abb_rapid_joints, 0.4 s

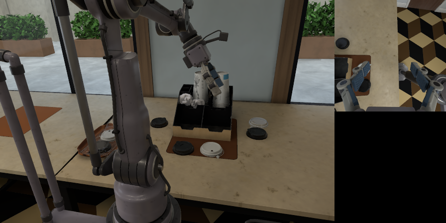R joints 3 -1 104 -32 95 -95, 343 -142 331, -12 -52 -85, -99 3 12, 99. Camera -378 -170 593, 88 24 -42, 24 -97 -5
MoveAbsJ [2.9,-1.5,104.2,-31.8,95.2,-94.9], vmax, fine, tool0;
g_MoveTo 98.6;

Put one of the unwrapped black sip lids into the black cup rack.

MoveAbsJ [-6.1,7.0,119.8,-32.1,94.2,-92.0], vmax, fine, tool0;
g_MoveTo 98.9;
